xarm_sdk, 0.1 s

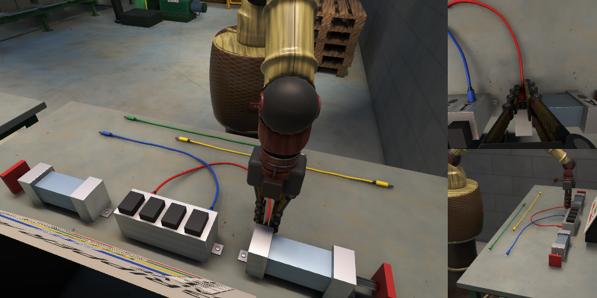R 762 -55 54, 0 0 -100, 33 94 0, 12. Camera 1089 -160 518, -78 3 -63, 3 100 2
arm.set_servo_cartesian([762.5, -55.4, 54.0, 179.8, -0.2, 160.4])
arm.set_gripper_position(78)

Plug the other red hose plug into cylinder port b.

arm.set_servo_cartesian([764.1, -56.5, 55.4, 179.8, -0.1, 160.4])
arm.set_gripper_position(208)
